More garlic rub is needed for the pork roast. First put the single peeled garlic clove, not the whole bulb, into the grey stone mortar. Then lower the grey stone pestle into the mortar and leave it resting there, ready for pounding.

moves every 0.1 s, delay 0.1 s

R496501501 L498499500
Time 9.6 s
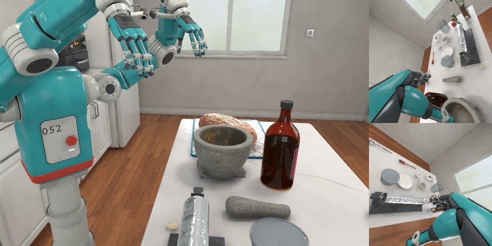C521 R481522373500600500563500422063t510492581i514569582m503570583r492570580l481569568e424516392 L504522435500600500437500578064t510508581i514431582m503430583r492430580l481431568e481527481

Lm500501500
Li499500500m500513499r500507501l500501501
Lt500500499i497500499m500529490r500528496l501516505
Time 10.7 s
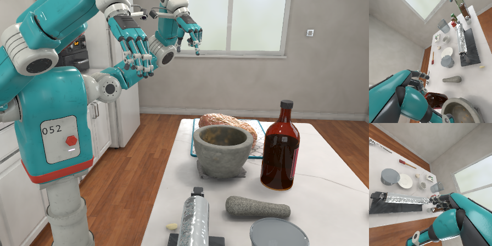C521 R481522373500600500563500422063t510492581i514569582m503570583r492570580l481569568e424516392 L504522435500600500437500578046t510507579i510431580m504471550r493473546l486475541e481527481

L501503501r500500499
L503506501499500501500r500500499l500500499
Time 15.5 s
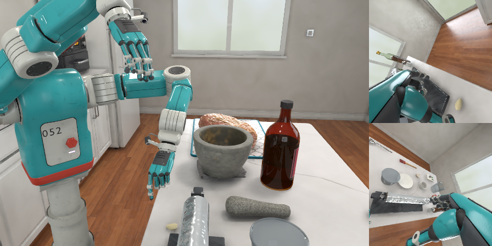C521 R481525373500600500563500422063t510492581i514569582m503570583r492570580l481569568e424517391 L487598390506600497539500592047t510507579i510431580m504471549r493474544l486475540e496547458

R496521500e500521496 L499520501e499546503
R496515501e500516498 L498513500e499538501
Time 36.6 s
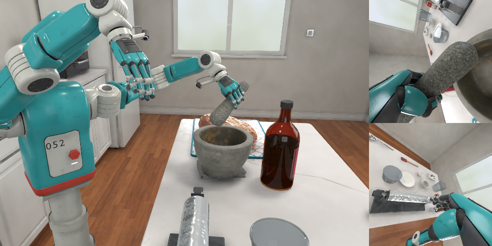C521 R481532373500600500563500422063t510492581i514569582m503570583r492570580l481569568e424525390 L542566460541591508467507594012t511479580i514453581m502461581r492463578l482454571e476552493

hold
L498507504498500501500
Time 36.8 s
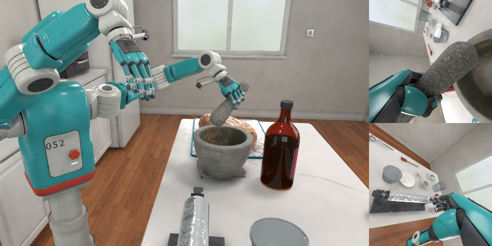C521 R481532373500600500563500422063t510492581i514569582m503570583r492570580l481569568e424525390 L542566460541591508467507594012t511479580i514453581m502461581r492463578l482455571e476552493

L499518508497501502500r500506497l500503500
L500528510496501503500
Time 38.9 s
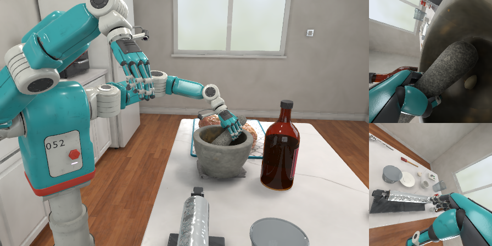C521 R481532373500600500563500422063t510492581i514569582m503570583r492570580l481569568e424525390 L543596465536593501468511594012t511479580i514454581m503461581r492464577l482455571e475557495

L498503499
L498503499
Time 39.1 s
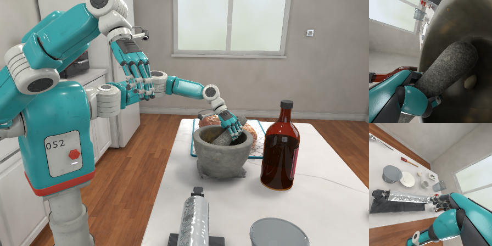C521 R481532373500600500563500422063t510492581i514569582m503570583r492570580l481569568e424525390 L543597465536593501468511594011t511479580i514454581m503461581r492464577l482455571e475557494

L497503500
L497503500
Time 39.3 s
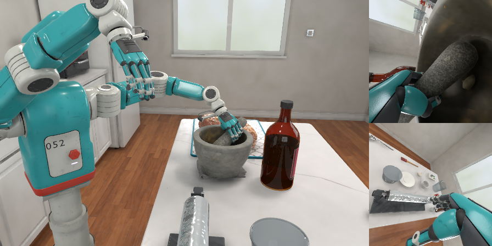C521 R481532373500600500563500422063t510492581i514569582m503570583r492570580l481569568e424525390 L543598464536593501468511594011t511479580i514454581m503461581r492464577l482455571e475557494

L498503500
L498504501i497535480m500502499r501506497l501503500
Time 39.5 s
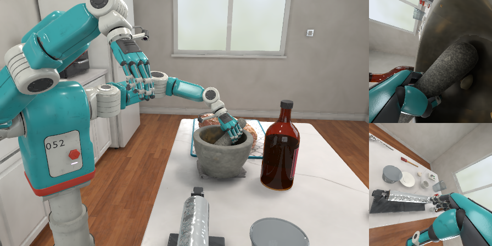C521 R481532373500600500563500422063t510492581i514569582m503570583r492570580l481569568e424525390 L543599464536593501468511594011t511479580i514454581m503461581r492464577l482455571e475558494

L498497500
hold
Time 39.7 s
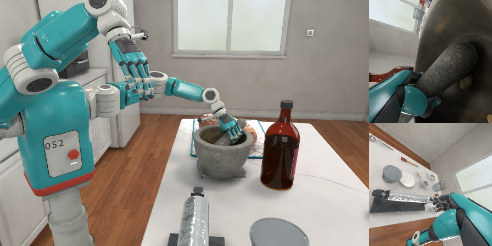C521 R480532373500600500563500422063t510492581i514569582m503570583r492570580l481569568e424525390 L543599465537593501468511594011t511478580i514454581m503461581r492464577l482455571e476558494

hold
hold
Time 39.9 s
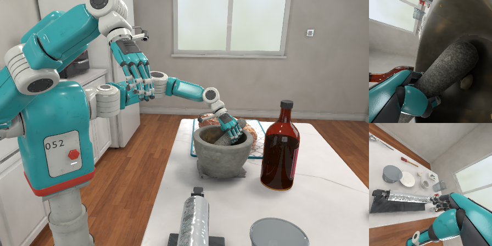C521 R481532373500600500563500422063t510492581i514569582m503570583r492570580l481569568e424526390 L543599465536593501468511594011t511478580i514454581m503461581r492465577l483455572e476558494

hold
hold
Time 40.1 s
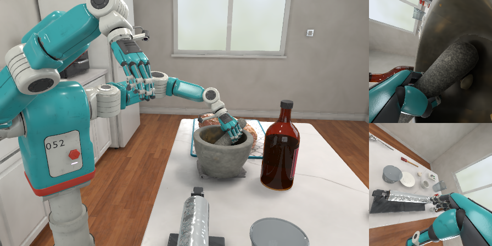C521 R481532373500600500563500422063t510492581i514569582m503570583r492570580l481569568e424525390 L543599465536593501468511594011t511478580i514454581m503461581r492465577l483455572e475558494

L498499501500500500500t500478489i499521493m500501500r500502499l500502500
Lt500498499i500502500m500501500r500501500l500501500
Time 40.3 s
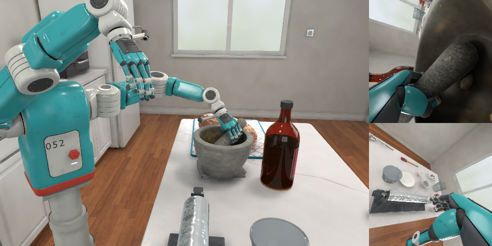C521 R481532373500600500563500422063t510492581i514569582m503570583r492570580l481569568e424525390 L543599465536593501468511594011t511478580i514454581m503461581r492465577l483455572e475558494

Lt500502500i501498500m500498500r500498500l500498500
Lt500502500i502496500m500495500r500496500l500495500
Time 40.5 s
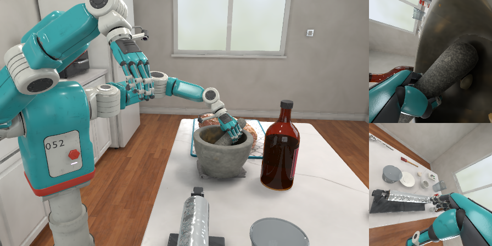C521 R481532373500600500563500422063t510492581i514569582m503570583r492570580l481569568e424525390 L543599465537593502468511594013t511480580i512454582m503461581r492465577l483455572e475558494

Lt499508501i501491501m500487501r500490502l500490500
L498499499t498522501i501478500m500479502r500478504l498481498
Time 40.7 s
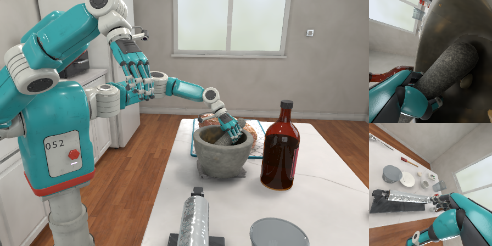C521 R481532373500600500563500422063t510492581i514569582m503570583r492570580l481569568e424525390 L543599465536593501468511594017t512482580i514451582m503459581r492463577l483453572e475558494

Lt498521501i500481500m500481501l499481495
Lt499513500i500492499m500487500r500484501l500491497
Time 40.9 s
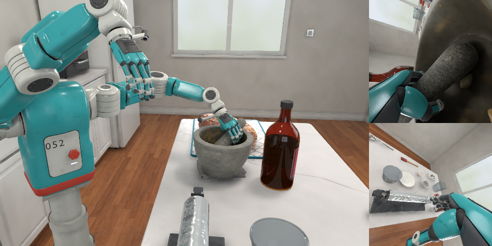C521 R481532373500600500563500422063t510492581i514569582m503570583r492570580l481569568e424525390 L543599465536593501468511594036t511490582i514442583m503448583r492453580l482443572e476558494

Li499503500r500491499
Lr500494499l500501500
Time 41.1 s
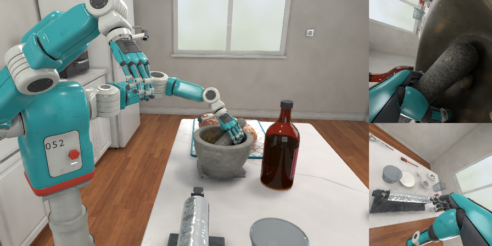C521 R481532373500600500563500422063t510492581i514569582m503570583r492570580l481569568e424525390 L543599465536593501468511594059t510503582i514432582m503438583r492441581l482434569e476558494

L497496500i500501500
L495489500
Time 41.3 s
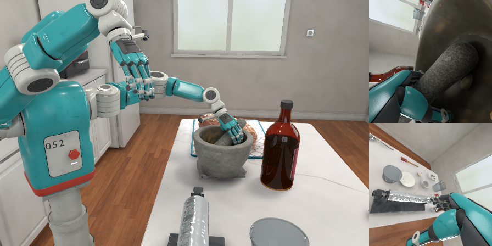C521 R481532373500600500563500422063t510492581i514569582m503570583r492570580l481569568e424525390 L543599465536593501468511594058t510503582i514435583m503436583r492436580l482436570e476558494

L491481500
L488474500
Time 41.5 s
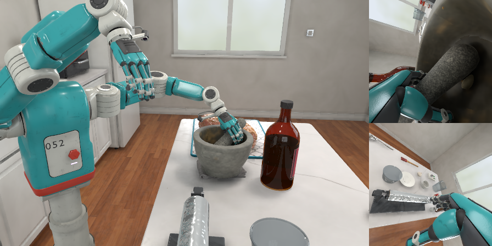C521 R481532373500600500563500422063t510492581i514569582m503570583r492570580l481569568e424525390 L542597465536593501468511594058t510503582i514435583m503435583r492435580l482437570e475557494

L488467499
L489462499
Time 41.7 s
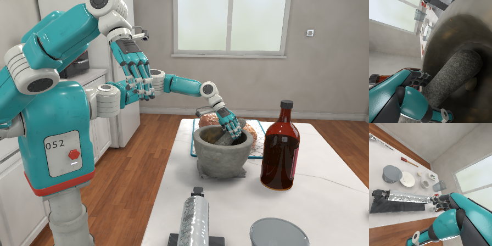C521 R481532373500600500563500422063t510492581i514569582m503570583r492570580l481569568e424525390 L540592465536593501468511594058t510503582i514435583m503435583r492435580l482437570e473556496

L491458499
L491455500
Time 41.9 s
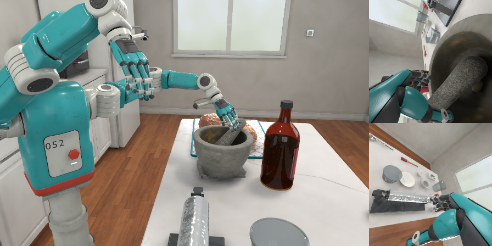C521 R481532373500600500563500422063t510492581i514569582m503570583r492570580l481569568e424525390 L538584464536593501468511594058t510503582i514435583m503435583r492435580l482437570e471553497

L491454500
L491453500
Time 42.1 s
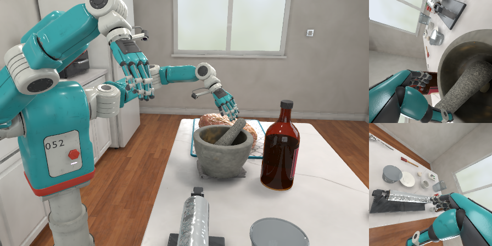C521 R481532373500600500563500422063t510492581i514569582m503570583r492570580l481569568e424525390 L537575464536593501468511594058t510503582i514435583m503435583r492435580l482437570e470552497

L491457499
L492464500
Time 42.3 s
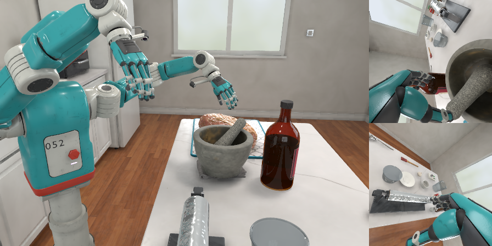C521 R481532373500600500563500422063t510492581i514569582m503570583r492570580l481569568e424525390 L535565464536593501468511594058t510503582i514435583m503435583r492435580l482437570e471550496

L494475500
L496488500
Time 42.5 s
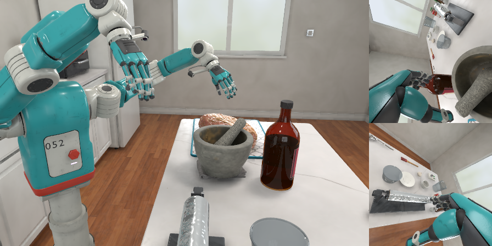C521 R481532373500600500563500422063t510492581i514569582m503570583r492570580l481569568e424525390 L534557464536593501468511594058t510503582i514435583m503435583r492435580l482437570e472548495

hold
hold
